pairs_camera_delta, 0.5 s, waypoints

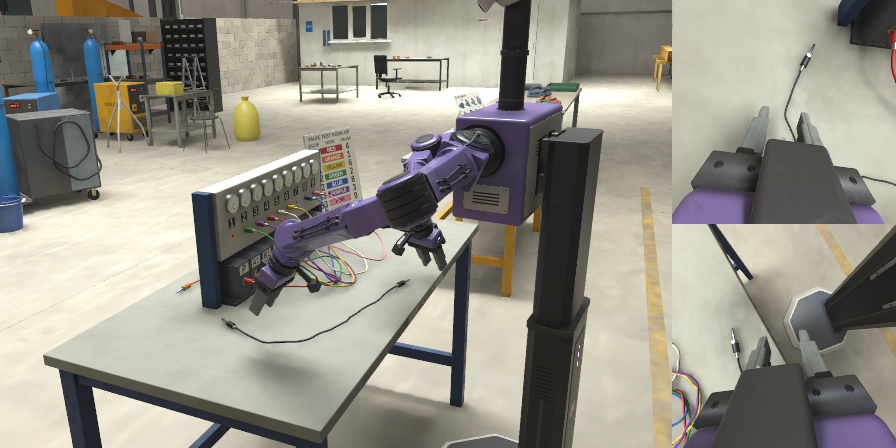R 273 106 1679, 37 71 60, 71 21 -68, 43. L -176 191 1443, -42 75 51, 51 -27 82, 42. Base. Camera 729, -2 -95 -30

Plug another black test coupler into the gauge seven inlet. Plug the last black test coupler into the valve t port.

R: position x=-2 y=+1 z=+2 rotation rx=-0.2 ry=+0.2 rz=-0.5 | L: position x=-2 y=+2 z=+3 rotation rx=-0.2 ry=+0.1 rz=-0.2 | base forward=+111 left=+0 turn_left=+0.0
